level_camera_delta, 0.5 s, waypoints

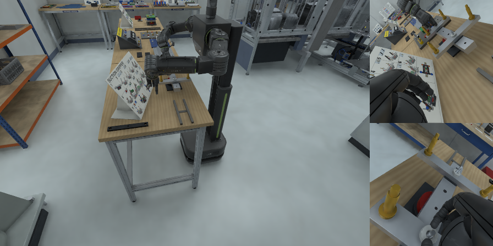R -107 604 1340, 11 98 17, 25 14 -96, 9, tips 15 24 91, 15 53 92, 5 38 54, -9 35 48, -18 35 44. L -148 503 830, 0 100 0, 23 0 -97, 64, tips 12 -1 105, 17 -77 105, 4 -77 105, -11 -78 102, -23 -79 90. Base. Camera 1595, 1 67 74, 100 -2 0

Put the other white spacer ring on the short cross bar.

R500500500500500500504t500497500i500503500m500500500r500499501l500500500 Lt500500500i500500500m500500500r500500500l500501501 B500500500
